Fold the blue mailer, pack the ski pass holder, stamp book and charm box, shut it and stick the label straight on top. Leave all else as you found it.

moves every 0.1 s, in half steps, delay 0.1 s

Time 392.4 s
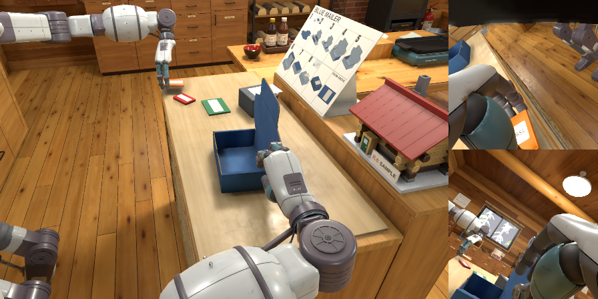C535 R522612387486557581490418556014t521541653i530575655m506576655e435614288 L433641581500600498492502600063t522484653i530401654m506400655e333581569

L524484470t501479497
L539476449i500513499
L548470436
L550468429500498500500
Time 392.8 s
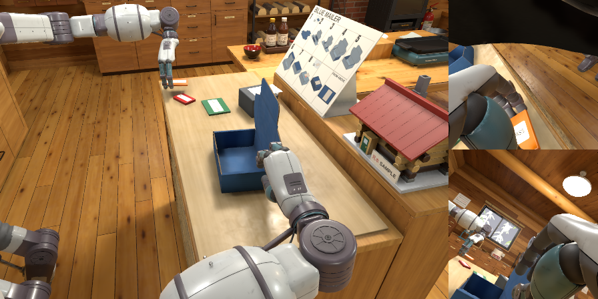C535 R522612387486557581490418556014t521541653i530575655m506576655e435614288 L439637573500600498492502600063t522483653i530401655m505400655e335582569

L549470427e530504495
L548474425e534504494
L548478423e536508493
L547482425
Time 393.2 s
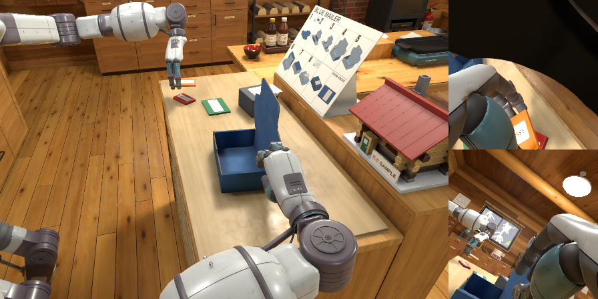C535 R522612387486557581490418556014t521541653i530575655m506576655e435614288 L449631558500600499491501600063t522483653i530401655m505400655e342583568

L545484426498498501500
L545480428
L543482427
L543482427499498498500
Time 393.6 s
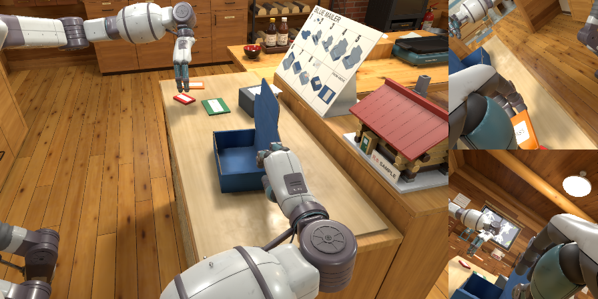C535 R522612387486557581490418556014t521541653i530575655m506576655e435614288 L458627542499600498490501600063t522483653i530401655m505400655e350586565

L545484428e543506485
L548486425e547506484
L548490423e551510481
L548496423500498500500e552514478
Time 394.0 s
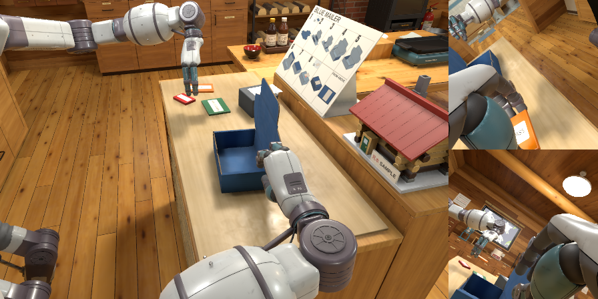C535 R522612387486557581490418556014t521541653i530575655m506576655e435614288 L468624527500600499489501599063t522483653i530401655m505400655e360588562

L547496427
L549496427
L549498427499498498500
L550498422
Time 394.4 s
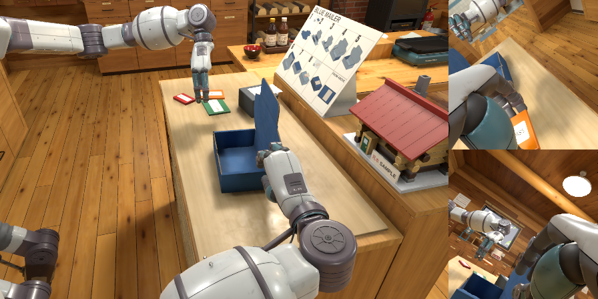C535 R522612387486557581490418556014t521541653i530575655m506576655e435614288 L478623511499600499488501599063t522483653i530401655m505400655e371591557

L549496421e555506467
L544494416499498498500e553504467
L536496412e547506469
L532500411e545510468
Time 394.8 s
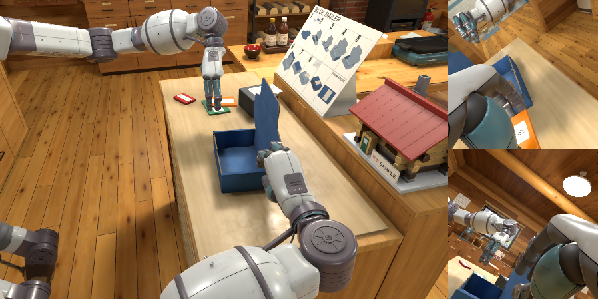C535 R522612387486557581490418556014t521541653i530575655m506576655e435614288 L488623494500600499487501599063t522483653i530401655m505400655e383593550

L531498416
L527500415
L520502413
L517500409
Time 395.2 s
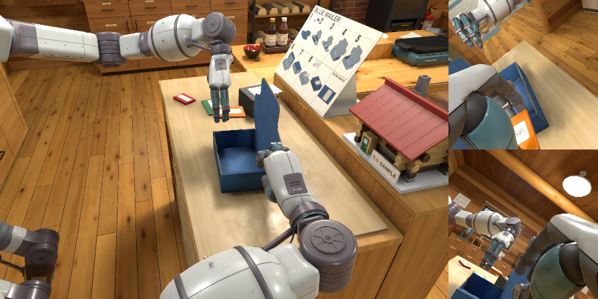C535 R522612387486557581490418556014t521541653i530575655m506576655e435614288 L494623473500600499487501599063t522483653i530401655m505400655e395595541

L515500410e538506466
L517502409e539504463
L520506413e540506459
L522512414e539510457
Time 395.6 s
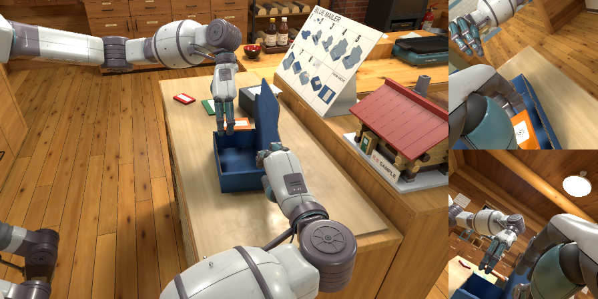C535 R522612387486557581490418556014t521541653i530575655m506576655e435614288 L497623457500600499487501599063t522483653i530401655m505400655e401596535

L520518421e535512458
L517520439e525512465
L513516459
L504512480
